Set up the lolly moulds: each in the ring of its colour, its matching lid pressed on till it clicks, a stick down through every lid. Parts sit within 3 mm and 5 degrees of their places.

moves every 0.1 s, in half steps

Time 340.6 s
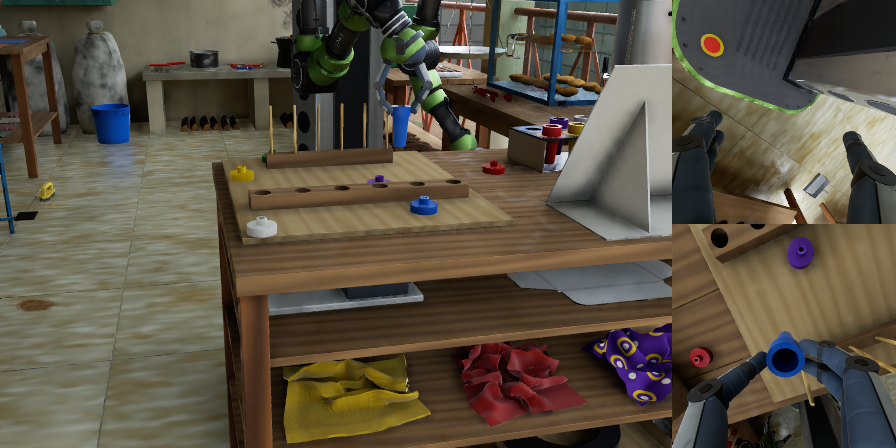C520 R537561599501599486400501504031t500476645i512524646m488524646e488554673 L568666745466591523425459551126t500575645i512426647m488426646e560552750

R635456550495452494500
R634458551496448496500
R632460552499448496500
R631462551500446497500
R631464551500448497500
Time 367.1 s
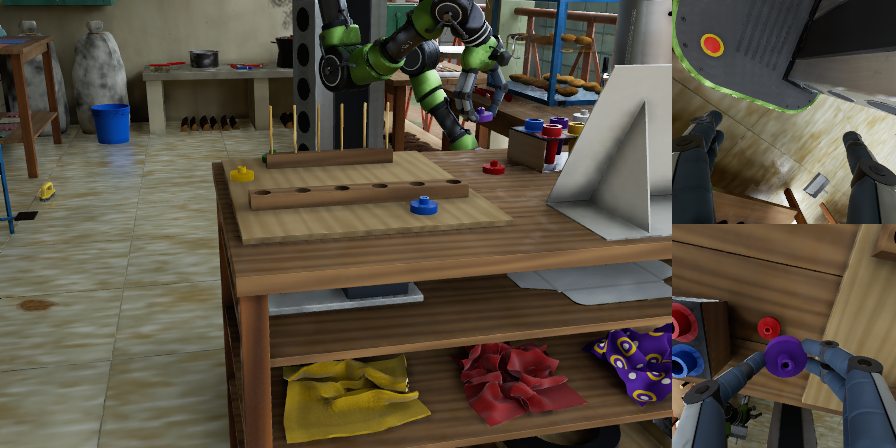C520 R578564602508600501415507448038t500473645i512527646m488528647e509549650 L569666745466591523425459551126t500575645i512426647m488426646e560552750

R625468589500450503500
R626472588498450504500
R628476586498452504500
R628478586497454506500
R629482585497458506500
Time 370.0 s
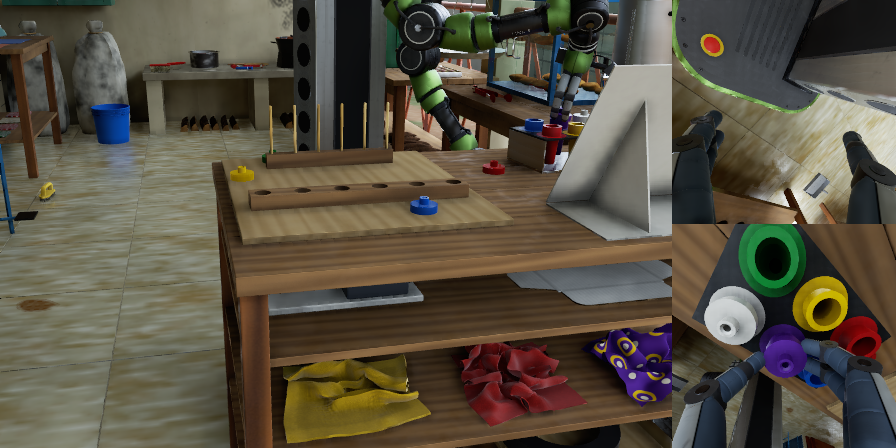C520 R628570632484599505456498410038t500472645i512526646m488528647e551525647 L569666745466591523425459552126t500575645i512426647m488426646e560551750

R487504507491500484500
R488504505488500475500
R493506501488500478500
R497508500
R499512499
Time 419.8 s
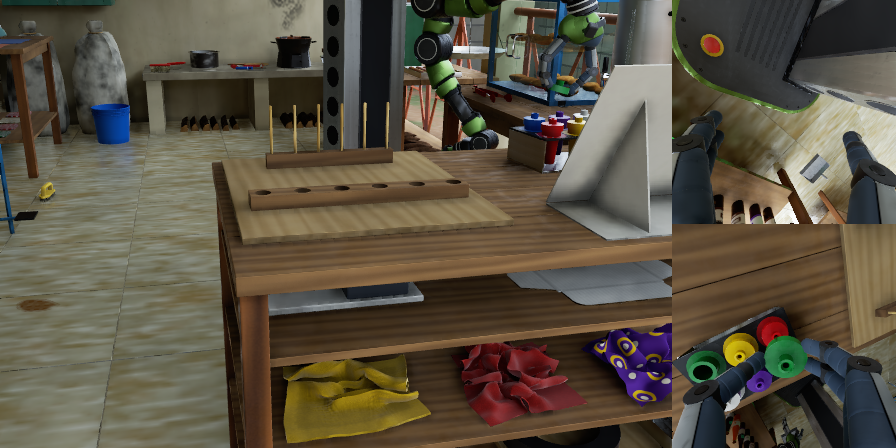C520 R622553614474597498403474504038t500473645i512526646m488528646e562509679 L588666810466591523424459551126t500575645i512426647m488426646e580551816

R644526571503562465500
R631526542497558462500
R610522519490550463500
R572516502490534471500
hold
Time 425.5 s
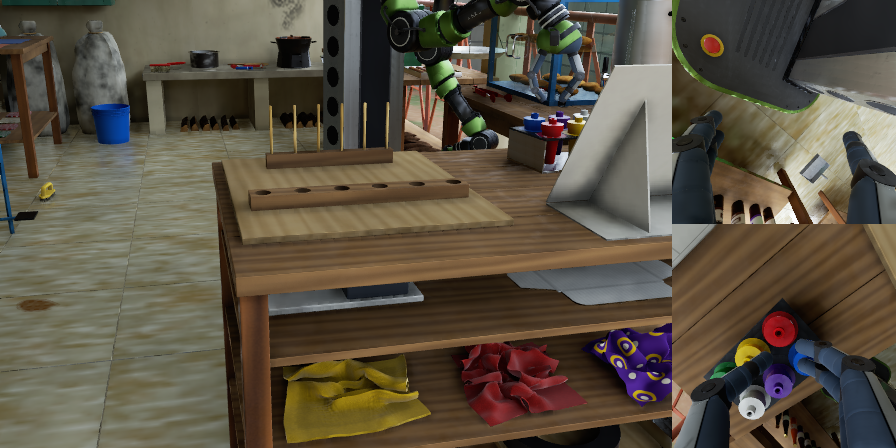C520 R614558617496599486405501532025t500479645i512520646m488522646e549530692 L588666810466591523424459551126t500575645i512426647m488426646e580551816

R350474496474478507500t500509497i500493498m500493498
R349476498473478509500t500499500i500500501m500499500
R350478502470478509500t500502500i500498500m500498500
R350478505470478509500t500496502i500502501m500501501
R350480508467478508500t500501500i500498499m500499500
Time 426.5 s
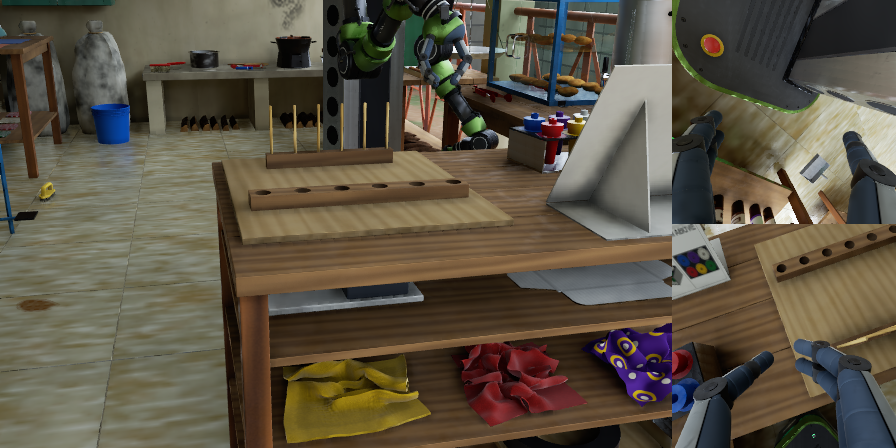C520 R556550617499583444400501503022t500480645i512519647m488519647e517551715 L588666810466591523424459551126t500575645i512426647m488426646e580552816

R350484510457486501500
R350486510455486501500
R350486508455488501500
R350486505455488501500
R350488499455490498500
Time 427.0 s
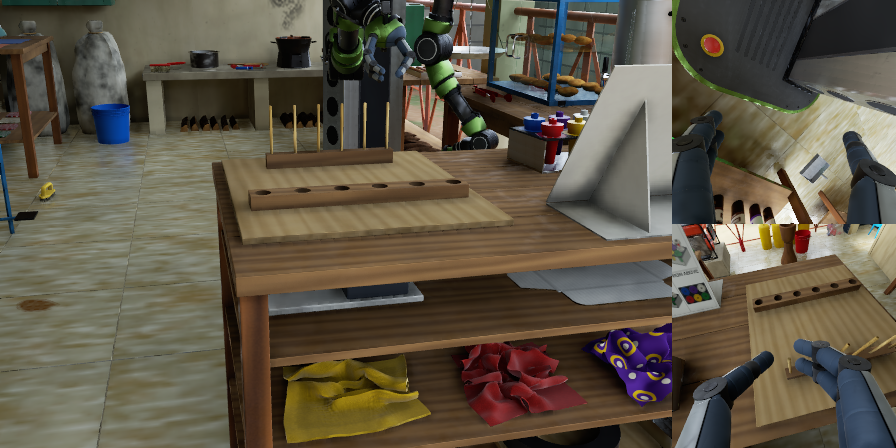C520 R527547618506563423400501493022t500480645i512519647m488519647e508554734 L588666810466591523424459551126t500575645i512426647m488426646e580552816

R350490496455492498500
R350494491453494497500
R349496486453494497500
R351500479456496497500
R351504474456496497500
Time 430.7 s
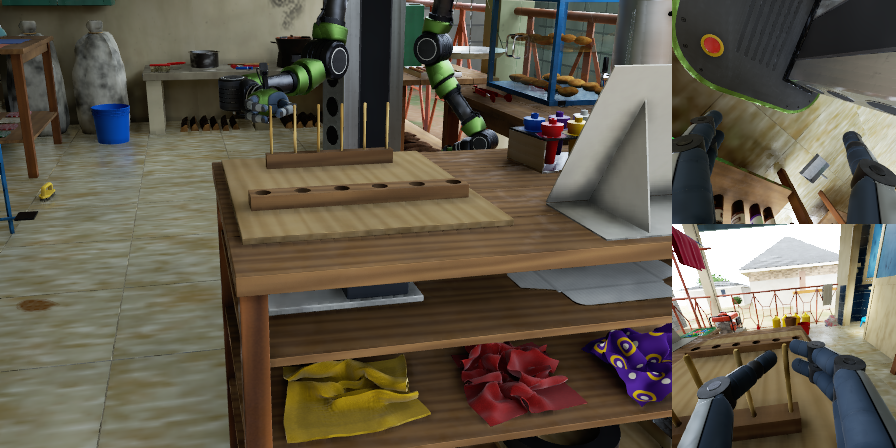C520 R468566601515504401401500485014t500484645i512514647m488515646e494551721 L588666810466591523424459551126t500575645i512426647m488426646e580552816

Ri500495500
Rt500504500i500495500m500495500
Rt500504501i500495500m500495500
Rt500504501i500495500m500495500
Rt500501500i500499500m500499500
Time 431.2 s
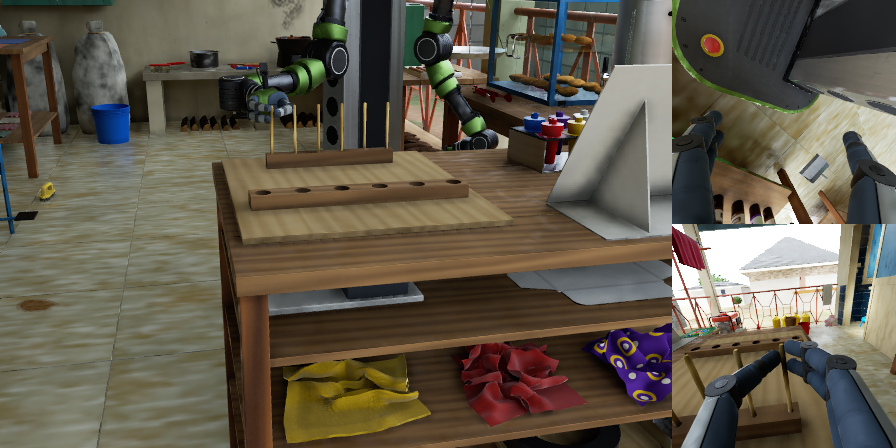C520 R468566601515504401401500485003t500488646i512508647m488509647e494551721 L588666810466591523424459551126t500575645i512426647m488426646e580552816

Rt500502498i500498498m500499499
hold
Ri500498499
hold
hold
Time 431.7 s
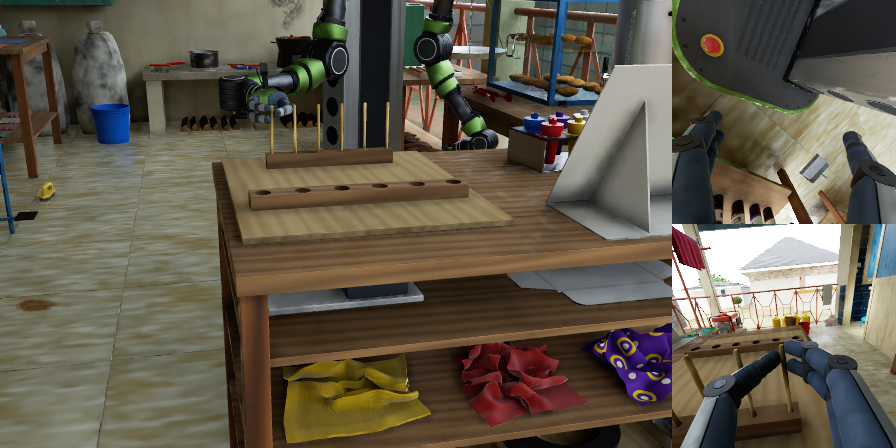C520 R468566601515504401401500485003t500488645i512508647m488509647e494551721 L588666810466591523424459551126t500575645i512426647m488426646e580552816

R501484501
R501468501
R501454501
R503448503
R506440500
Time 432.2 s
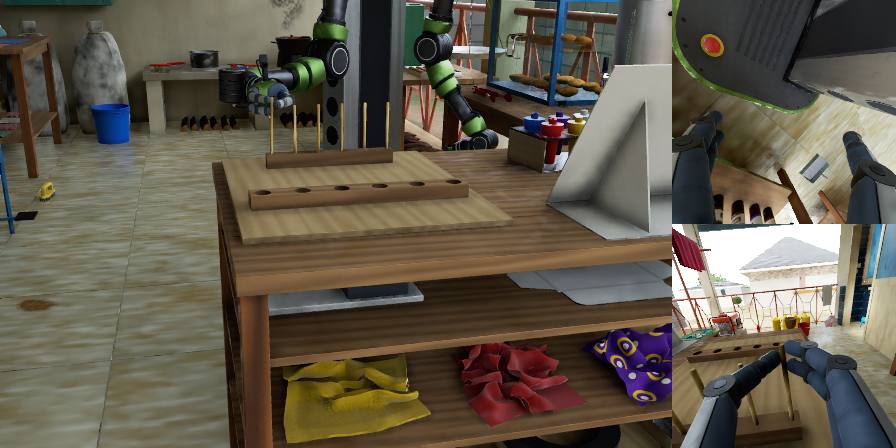C520 R468562601515504401401500485003t500488645i512508647m488509647e495551721 L588666810466591523424459551126t500575645i512426647m488426646e580552816

R516436496
R545436484
R579442471
R612448462497498500500
R633454462
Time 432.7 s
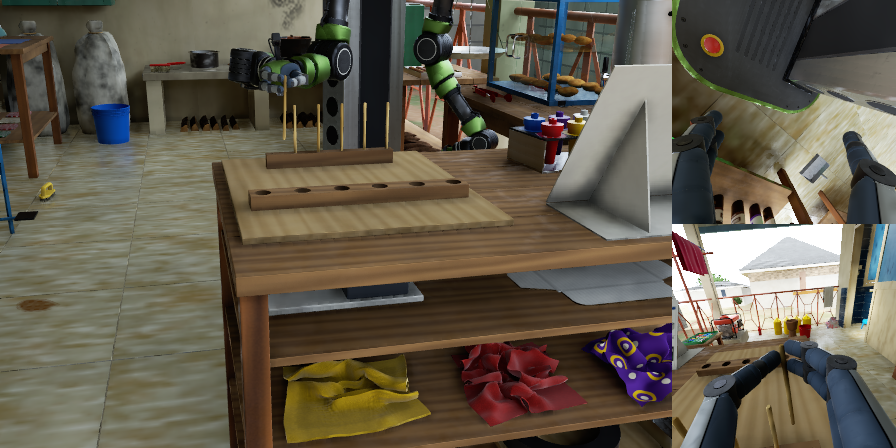C520 R477549597515504401401500485003t500489645i512508647m488509647e498552722 L588666810466591523424459551126t500575645i512426647m488426646e580552816

R643458469496496498500
R647462477496496498500
R649466488496494498500
R651468499496494501500
R651470514497494500500
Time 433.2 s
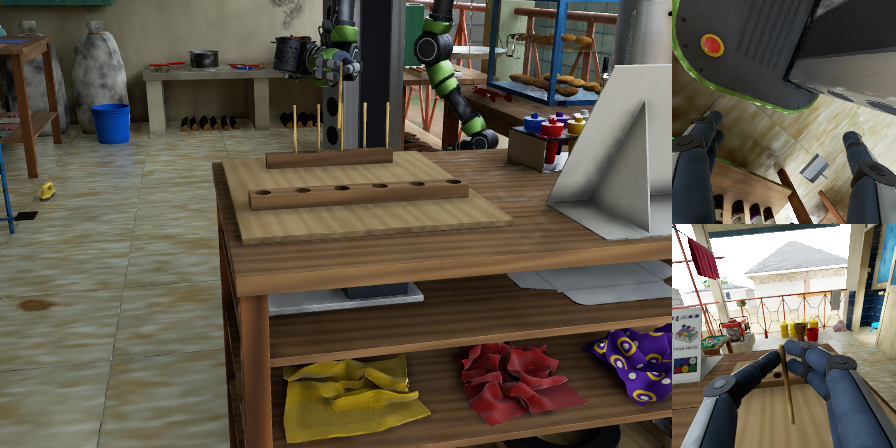C520 R503543592517502402402500483003t500489645i512508647m488509647e504553725 L588666810466591523424459551126t500575645i512426647m488426646e580552816

R650474525497492500500
R649476535497490500500
R648480543497490500500
R645484549500488500500
R643486556500488500500
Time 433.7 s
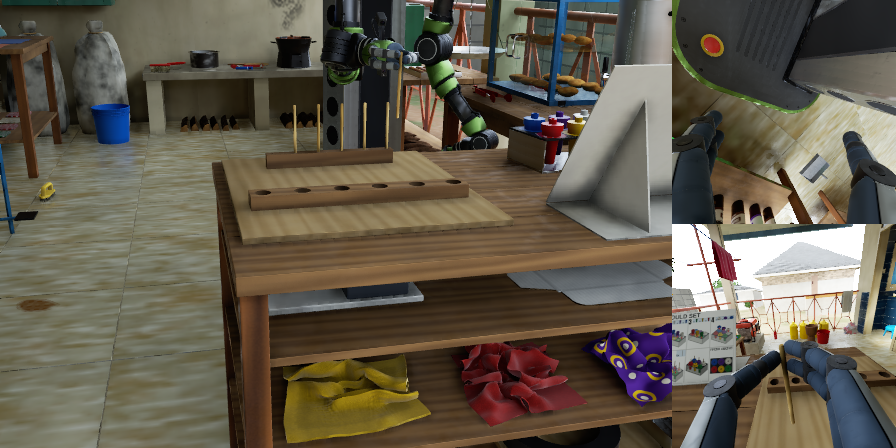C520 R535538597523501403403500477003t500489645i512508647m488509647e508554732 L588666810466591523424459551126t500575645i512426647m488426646e580552816

R642486557500486500500
R642488560500484500500
R642490560500484500500
R642494557501484501500
R644496553501484501500
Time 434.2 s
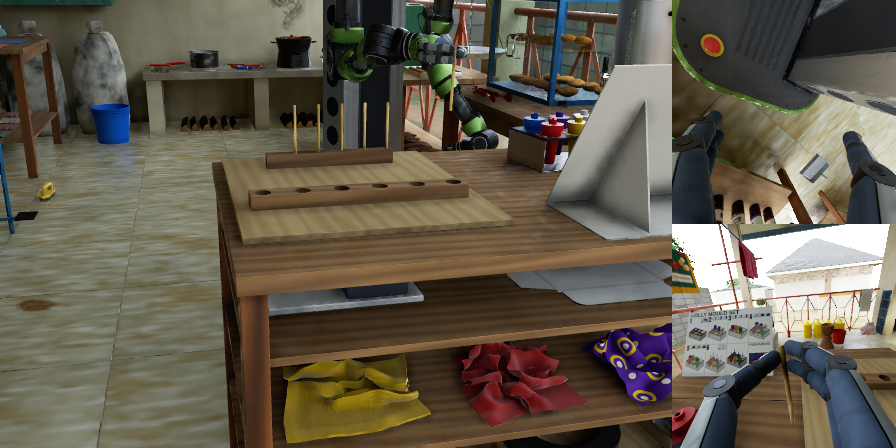C520 R560536607531501405405500469003t500489645i512508647m488509647e509554737 L588666810466591523424459551126t500575645i512426647m488426646e580552816

R645496549503484500500
R647498545503484500500
R648500540503486500500
R650504533501488501500
R647506528500490500500
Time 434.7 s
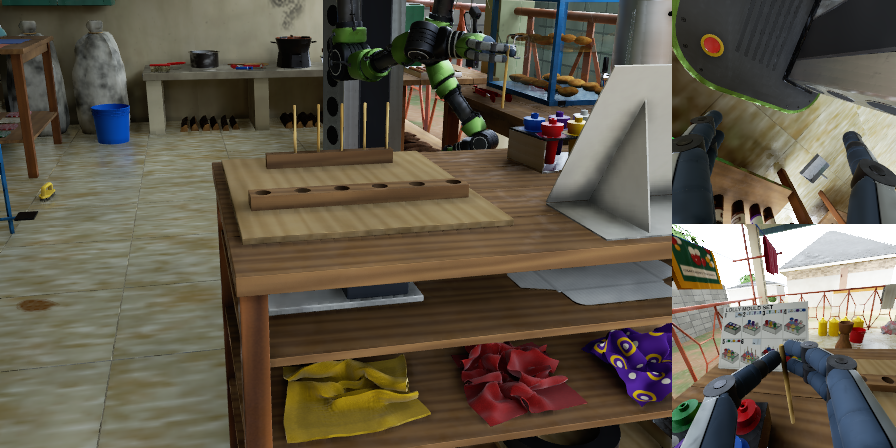C520 R592536616540503408408500460003t500489645i512508647m488509647e512554733 L588666810466591523424459551126t500575645i512426647m488426646e580552816

R634508521
R614510515
R576508509
R541504506
hold
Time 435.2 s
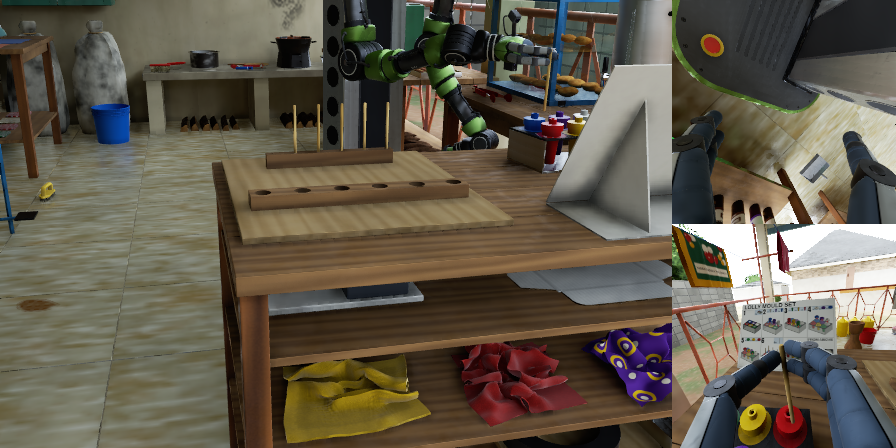C520 R613538619542503410409500458003t500489645i512508647m488509647e519553727 L589666810466591523424459551126t500575645i512426647m488426646e580552816

hold
hold
hold
hold
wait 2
R496498501
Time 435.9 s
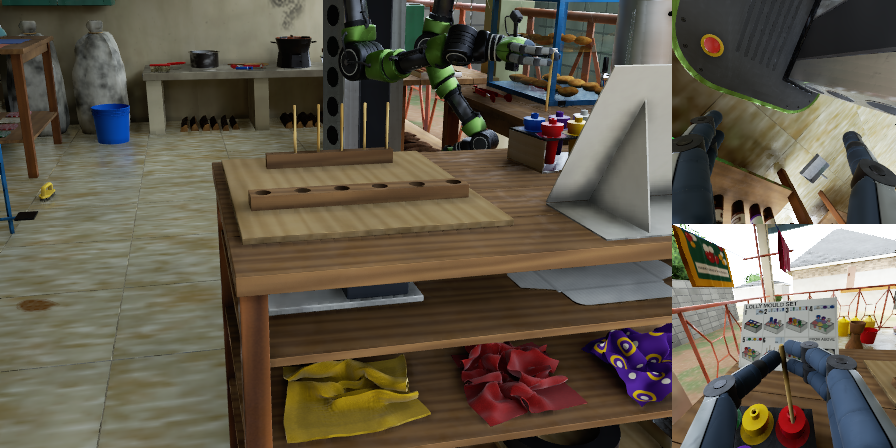C520 R614538619543503410410500457003t500489645i512508647m488509647e519553726 L588666810466591523424459551126t500575645i512426647m488426646e580552816

hold
hold
hold
R505502485503500497500
R511504468506500495500
R513508464506500495500
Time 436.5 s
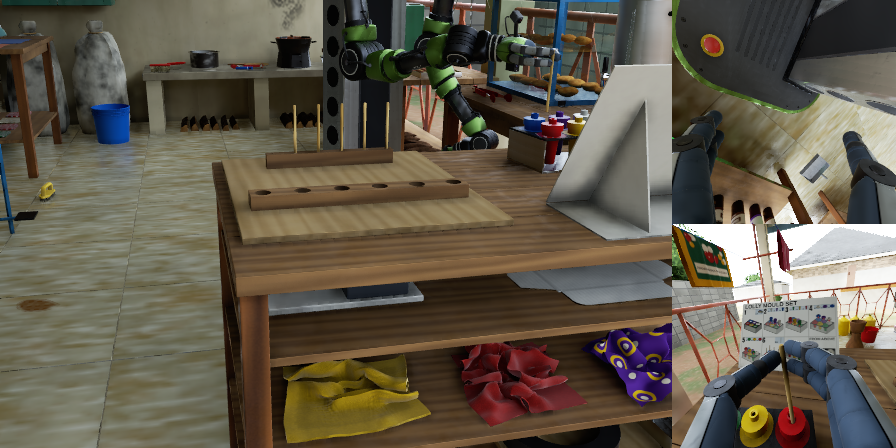C520 R614539617543504410410501457003t500489645i512508647m488509647e520552725 L588666810466591523424459551126t500575645i512426647m488426646e580552816

R510510472
R503512486
R502512496
R499514501
R499516501
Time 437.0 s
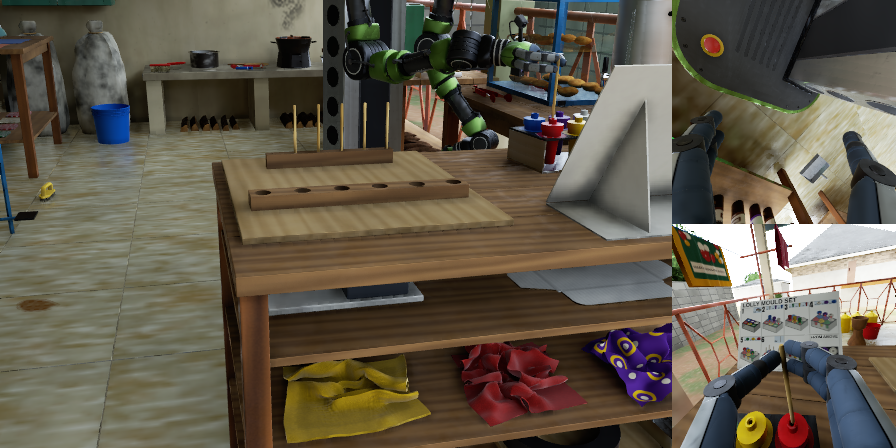C520 R615541613543505410410503457003t500489645i512508647m488509647e522552722 L588666810466591523424459551126t500575645i512426647m488426646e580552816

R499522501
R499532501
R499544501
R499554501
R499564501
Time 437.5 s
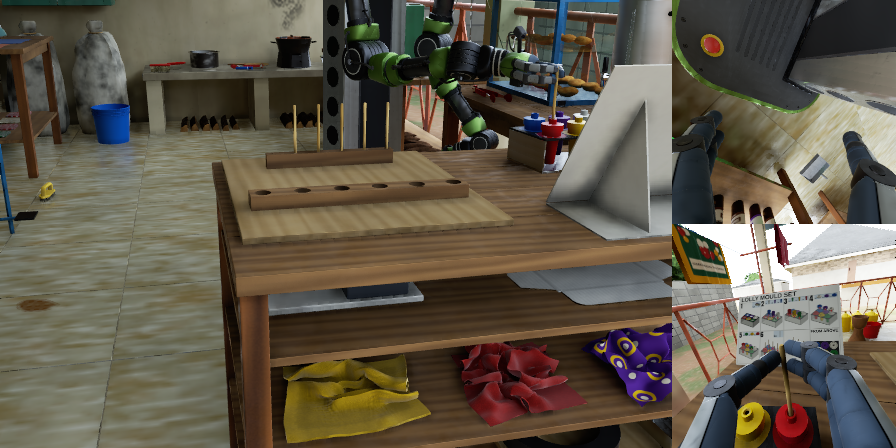C520 R615548613543505410410503457003t500489645i512508647m488509647e521552723 L588666810466591523424459551126t500575645i512426647m488426646e580552816

R499570501
R499570501
R499566501
R499554501
R499540501
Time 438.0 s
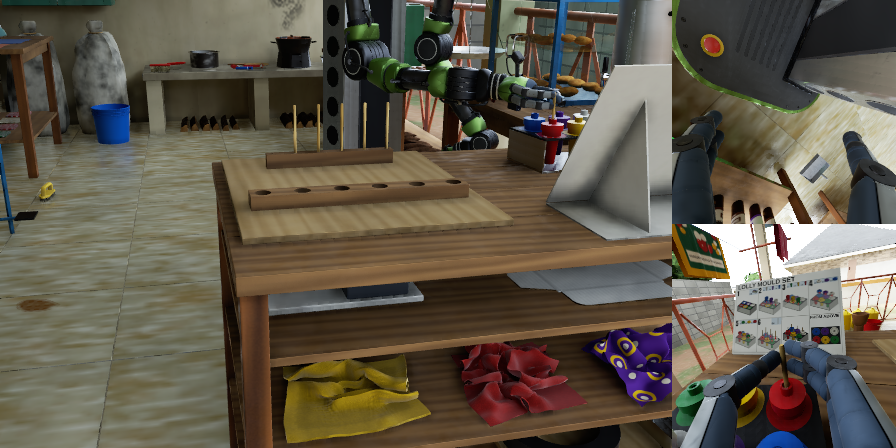C520 R615561613543504410410503457003t500489645i512508647m488509647e521552723 L588666810466591523424459551126t500575645i512426647m488426646e580552816

R499524501
hold
hold
hold
hold
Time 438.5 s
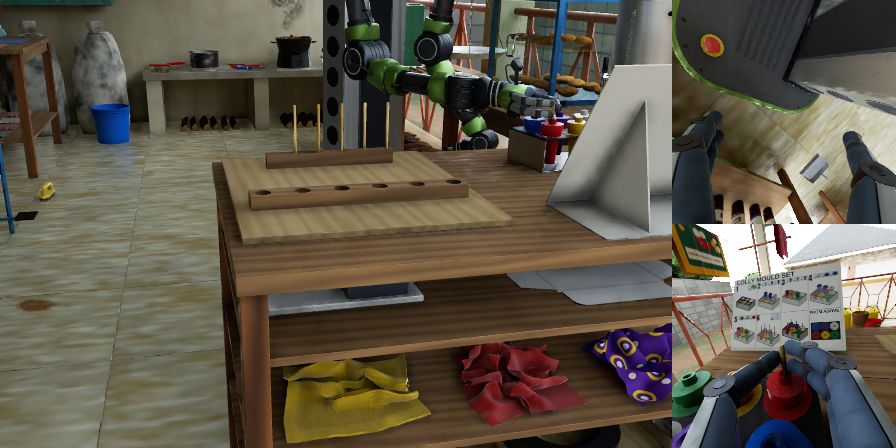C520 R615564613543504410410503457003t500489645i512508647m488509647e522552722 L588666810466591523424459551126t500575645i512426647m488426646e580552816

R499500501t500501500m500498499
Ri500499500m500499500
R500498503t500499500i500501500m500501500
R500490503t500498500i500502500m500503500
R499472501t500497500i500504500m500504500
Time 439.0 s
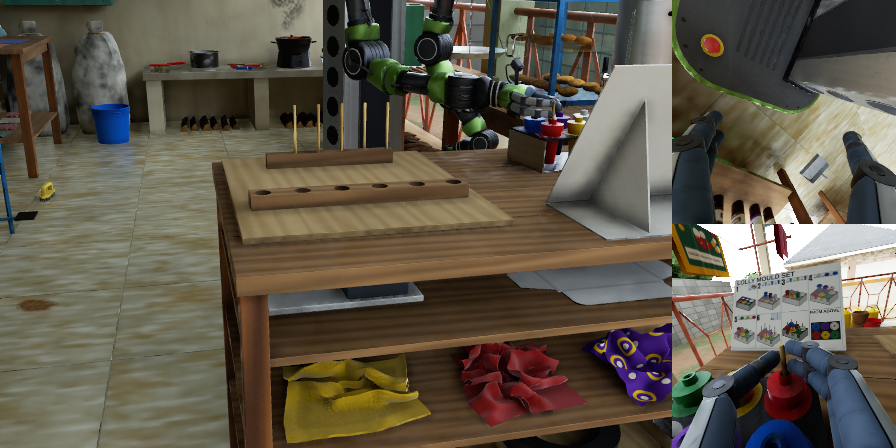C520 R615564613543505410410503457007t500487645i512510647m488511647e522552723 L588666810466591523424459551126t500575645i512426647m488426646e580552816

R494454500t500495500i500505500m500505500
R475436496i500507500m500506500
R451428491t500498500i500505500m500504500
R416434485t500497500i500505500m500505500
R388446481500502500500m500503500
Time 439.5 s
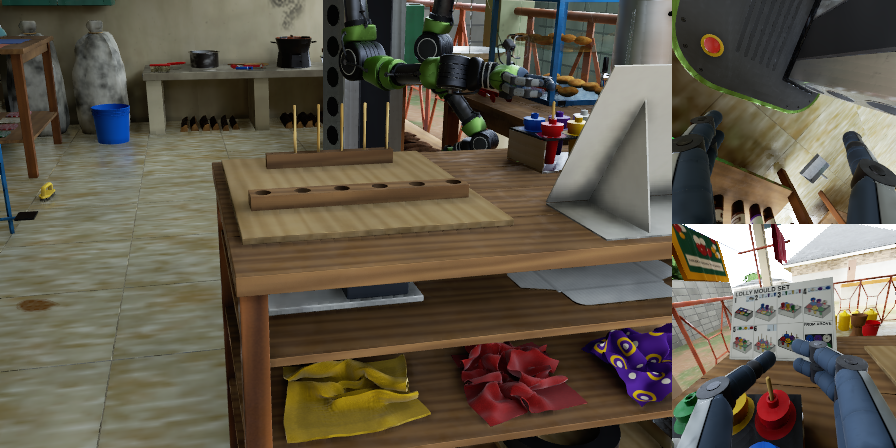C520 R607552611543505410410503457019t500482645i512517647m488518647e519552724 L588666810466591523424459551126t500575645i512426647m488426646e580552816

R366462481501502501500
R358470484
R355478492501504501500
R353482496
R354486504
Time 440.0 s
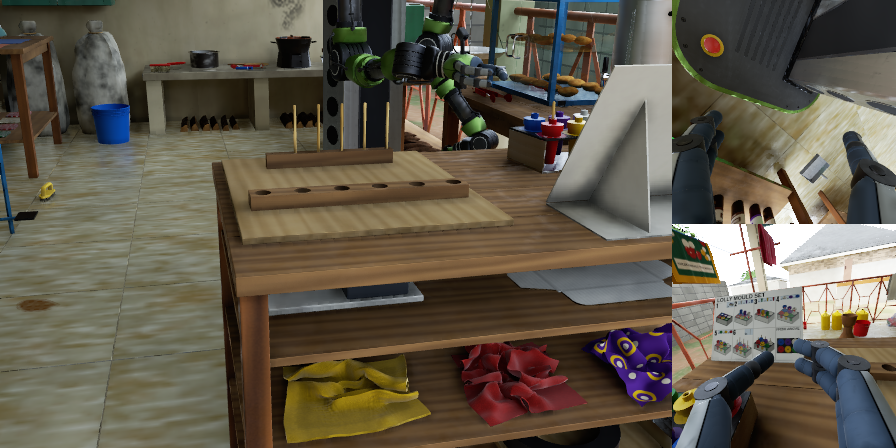C520 R580548609542506409409503458021t500480645i512519647m488519647e511554732 L588666810466591523424459551126t500575645i512426647m488426646e580552816

R354488509499504501500
R354488515
R353488518500504503500
R353490521
R353492521500504503500
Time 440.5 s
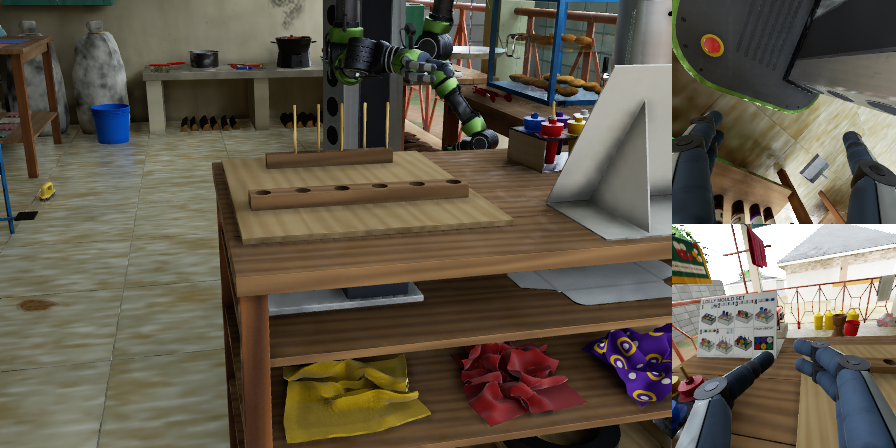C520 R551546612540507409408502460021t500480645i512519647m488519647e508554740 L588666810466591523424459551126t500575645i512426647m488426646e580552816

R353492521
R353494518
R354494515497502500500
R354494512
R352492508
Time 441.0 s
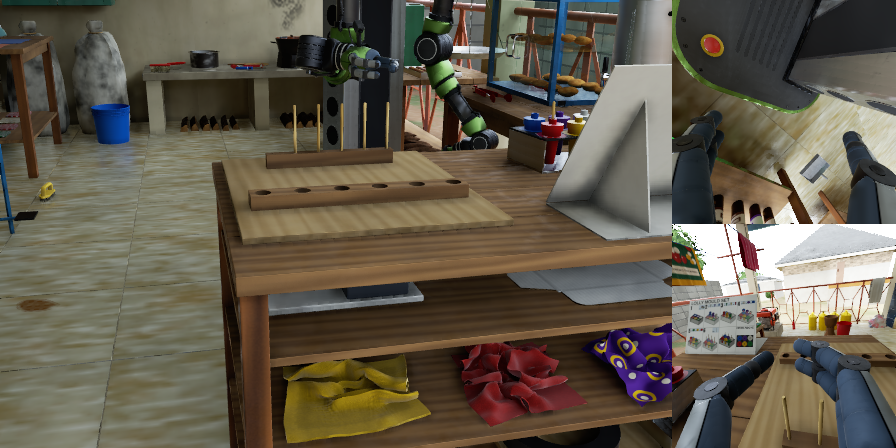C520 R523545615539506408408501461021t500480645i512519647m488519647e509554741 L588666810466591523424459551126t500575645i512426647m488426646e580552816

R353492502497502500500
R352494495
R352500487497500500500
R354510480
R358524475497500500500
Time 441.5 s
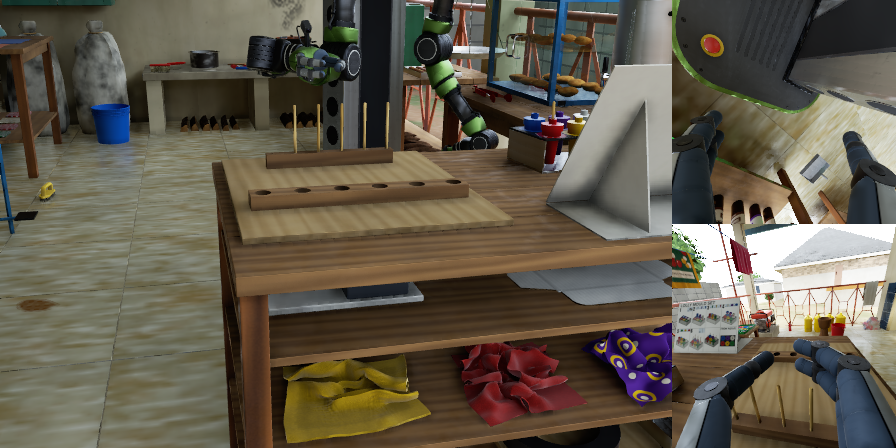C520 R494545613540505408408500460022t500480645i512519647m488519647e503554731 L588666810466591523424459551126t500575645i512426647m488426646e580552816

R377552475
R398576477
R430592483
R458590490500500500500
R480566496
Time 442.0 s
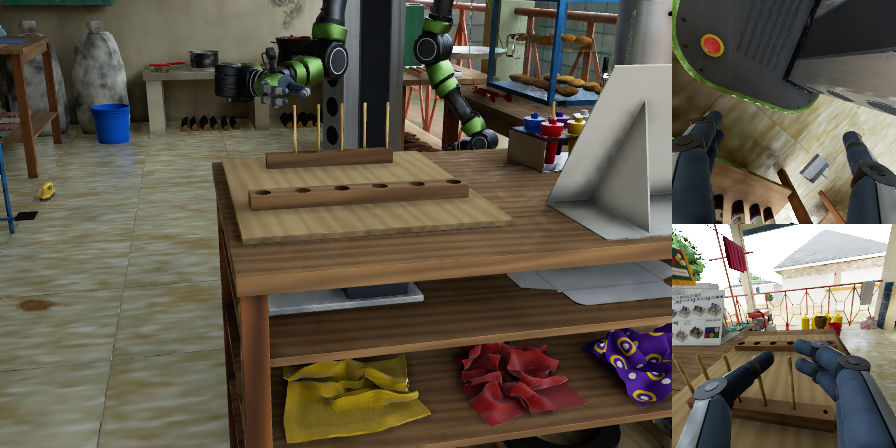C520 R478560609540503408408500460022t500480645i512519647m488519647e494551721 L588666810466591523424459551126t500575645i512426647m488426646e580552816

hold
hold
hold
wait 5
R503498503
hold
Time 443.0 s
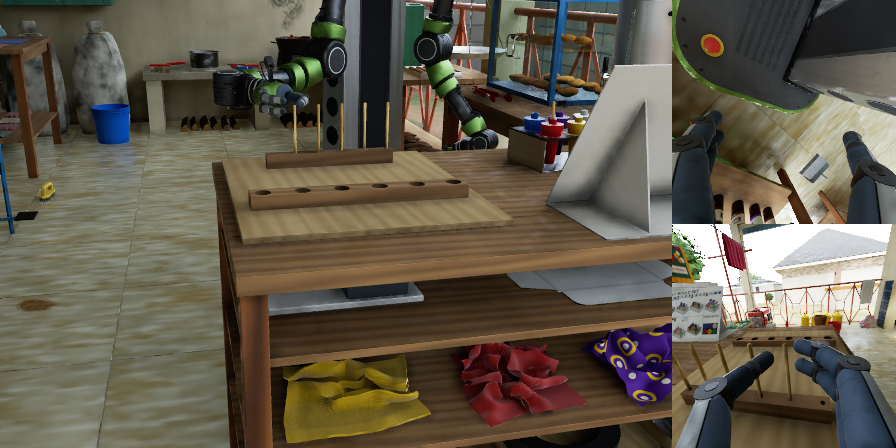C520 R477563609540504408408500460022t500480645i512519647m488519647e493551720 L588666810466591523424459551126t500575645i512426647m488426646e580552816

hold
hold
R506504489
R511510476i500499500
R514514471t500502499i500497499m500498499
R513514472t500503500i500496500m500497500
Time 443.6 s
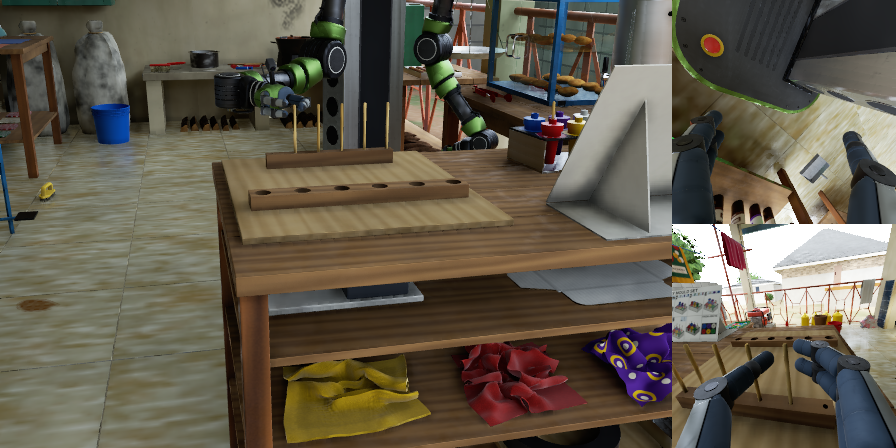C520 R478564607540504408408500460021t500481645i512518647m488519646e492550718 L588666810466591523424459551126t500575645i512426647m488426646e580552816

R511510479t500502499i500498499m500499499
R508506488i500499500m500499500
Rt500500501i500499500
Rt500501500i500498500m500499500
hold
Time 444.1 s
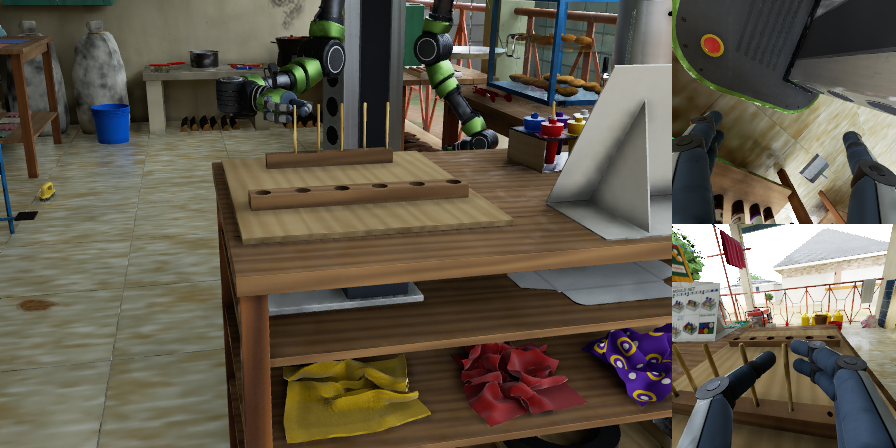C520 R480566604540504408408500460016t500483645i512515646m488517646e492550716 L588666810466591523424459551126t500575645i512426647m488426646e580552816

Rt500503500i500497500m500498500
Rt500504500i500495500m500496500
hold
Rt500504500i500495500m500496500
Rt500504500i500495500m500496500
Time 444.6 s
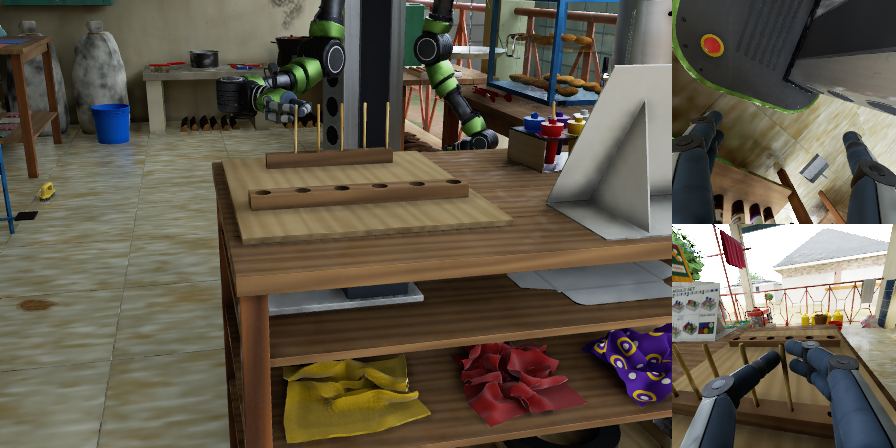C520 R480566604540504408408500460007t500487645i512510647m488513646e492550716 L588666810466591523424459551126t500575645i512426647m488426646e580552816

Ri500495500m500496501
Rt500499500i500500499m500496500
Ri500500499m500496500
Rm500497500
Rt500504499i500497499m500499499
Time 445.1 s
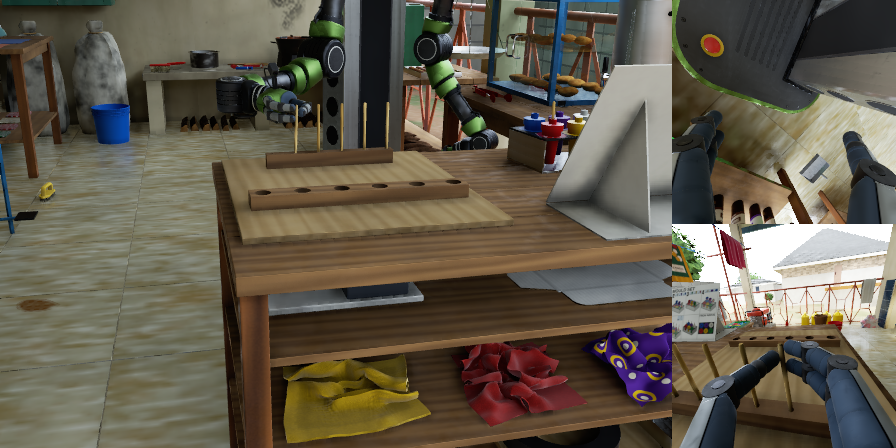C520 R480566604540504408408500460005t500487645i512508646m488509647e492550716 L588666810466591523424459551126t500575645i512426647m488426646e580552816

hold
hold
R501484501
R501470501
R501456501
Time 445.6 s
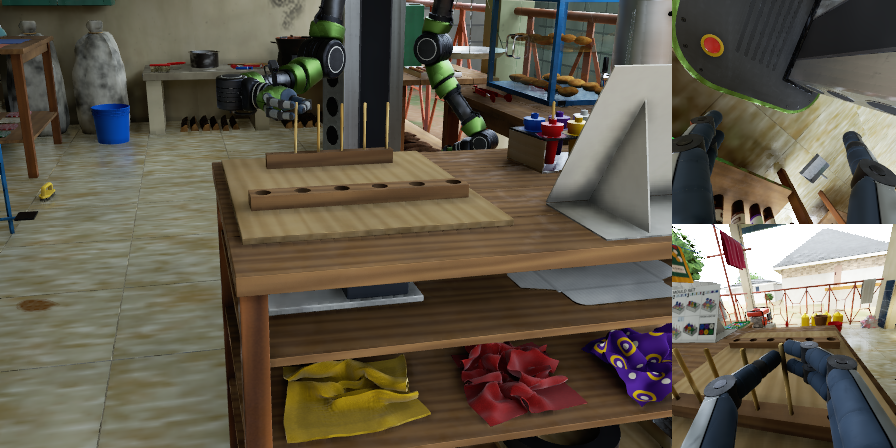C520 R480564604540504408408500460003t500488645i512508646m488509646e492550717 L588666810466591523424459551126t500575645i512426647m488426646e580552816

R501450501
R501444501
R509440498
R537442487
R571446473
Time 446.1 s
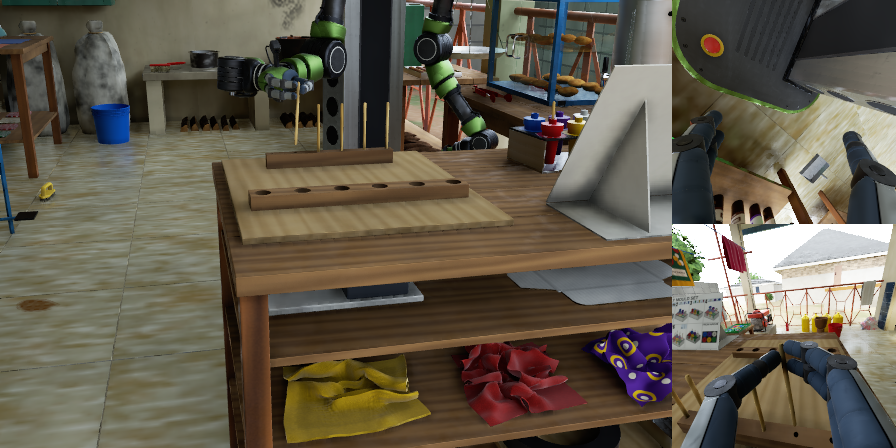C520 R482553602540504408408500460003t500489645i512508646m488509646e493550717 L588666810466591523424459551126t500575645i512426647m488426646e580552816

R605454463497498500500
R625460462
R636466465
R640468472500498500500
R644470482500496500500
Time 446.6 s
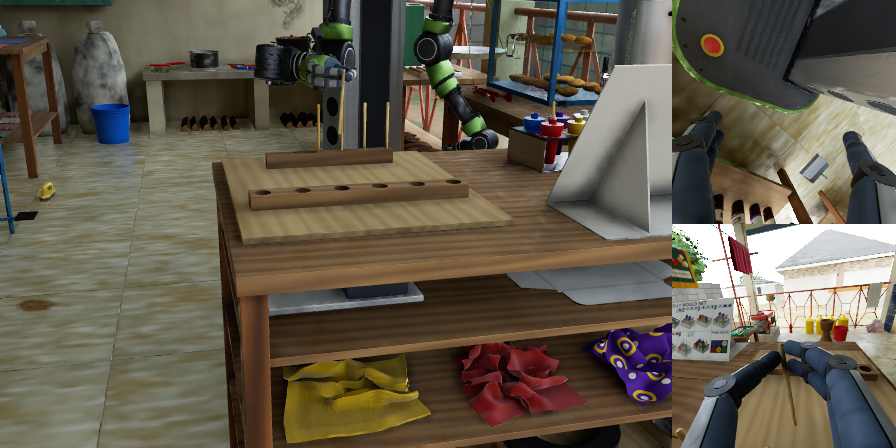C520 R506546595540504409409500459003t500489645i512508646m488510646e499551718 L588666810466591523424459551126t500575645i512426647m488426646e580552816

R645470492
R646474505
R647476515499496499500
R645476527
R644476536
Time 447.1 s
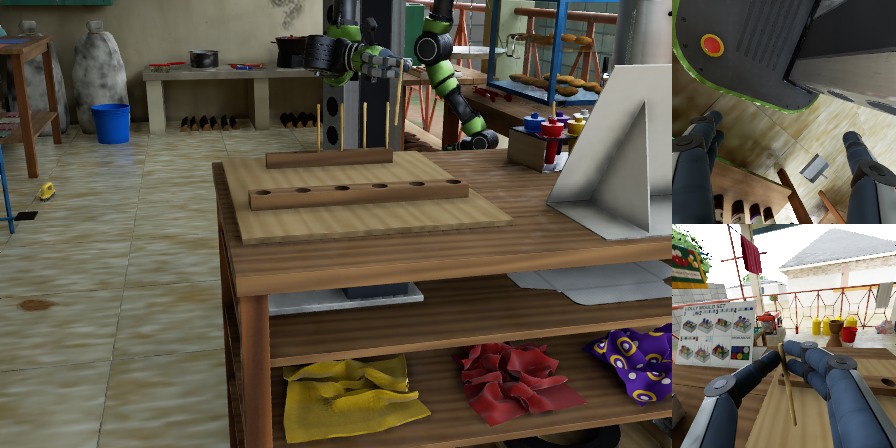C520 R535542596542503409409500458003t500489645i512508646m488510646e506553723 L588666810466591523424459551126t500575645i512426647m488426646e580552816

R641478544
R638480550499498501500
R638480556
R638482558
R636484560
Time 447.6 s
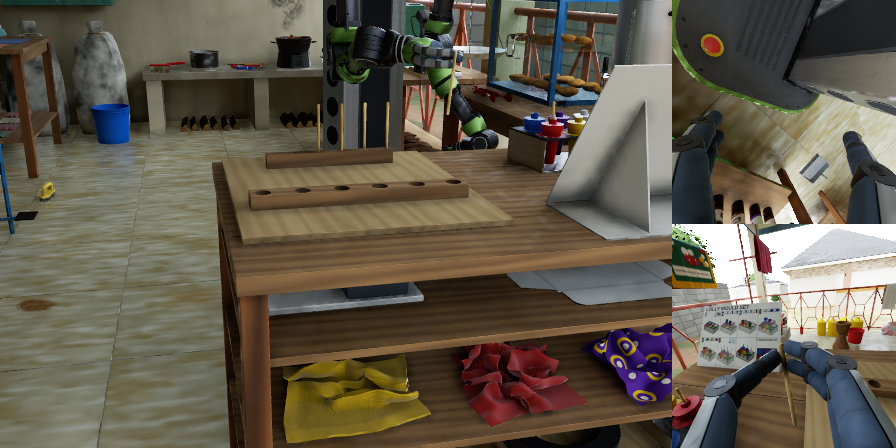C520 R562538605543503410410499457003t500489645i512508646m488510646e509554731 L588666810466591523424459551126t500575645i512426647m488426646e580552816

R635486561
R635488561
R636490560
R638492556
R639494551
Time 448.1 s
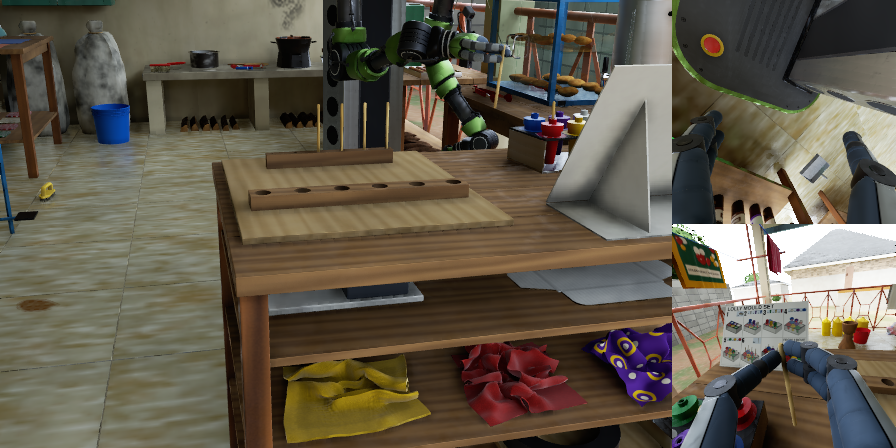C520 R586536615543503410410499457003t500489645i512508646m488510646e511554734 L588666810466591523424459551126t500575645i512426647m488426646e580552816

R641498547
R643502543
R644504539
R640506534
R628508527t500502499i500496499m500499500
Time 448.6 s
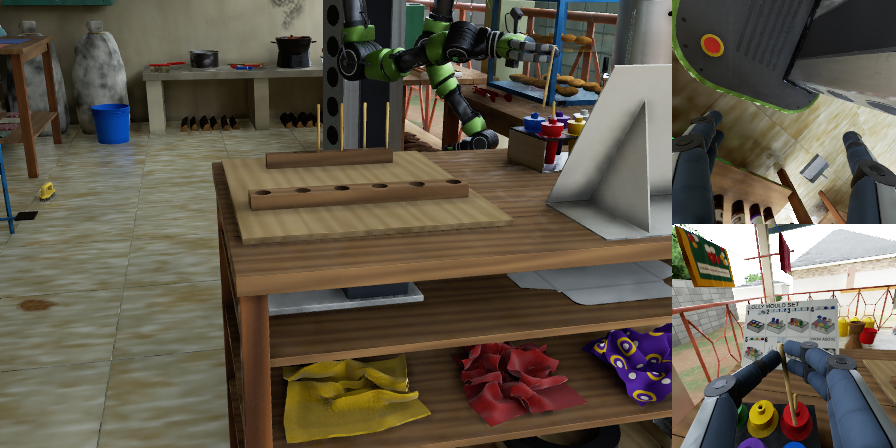C520 R617537623543503410410499457003t500489645i512508646m488510646e518553728 L588666810466591523424459551126t500575645i512426647m488426646e580552816

R607510522
R572508513
hold
R513500505501500499500
hold
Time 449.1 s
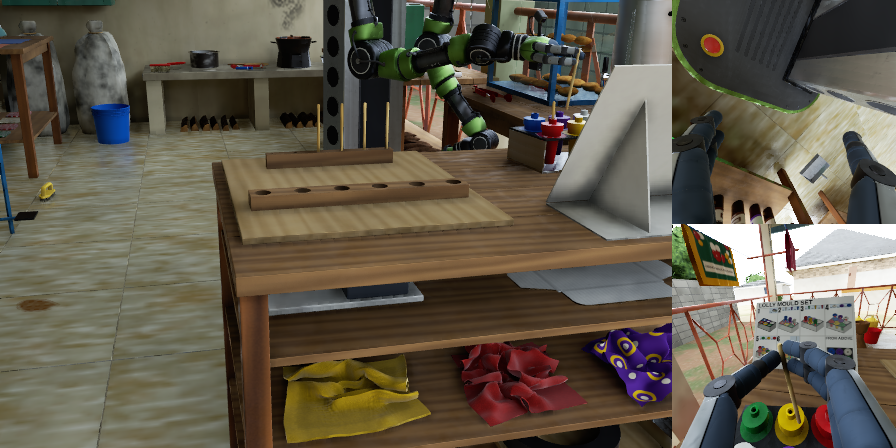C520 R629539625543503410410500457003t500488645i512507646m488510647e525551724 L589666810466591523424459551126t500575645i512426647m488426646e580552816

hold
hold
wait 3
R496500501
hold
hold
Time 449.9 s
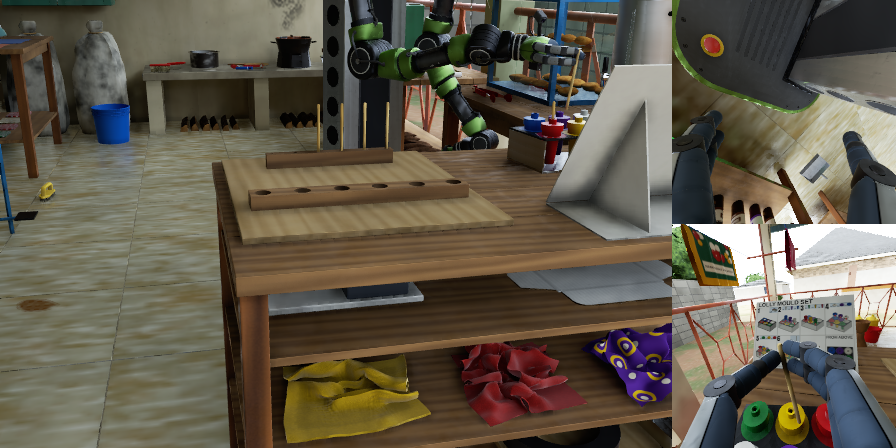C520 R628539625543503410410500457003t500488645i512507646m488510647e525551724 L588666810466591523424459551126t500575645i512426647m488426646e580552816

R497498500
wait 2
R507502480506500489500
R514504462511500479500
R516508458511500479500
R511510468
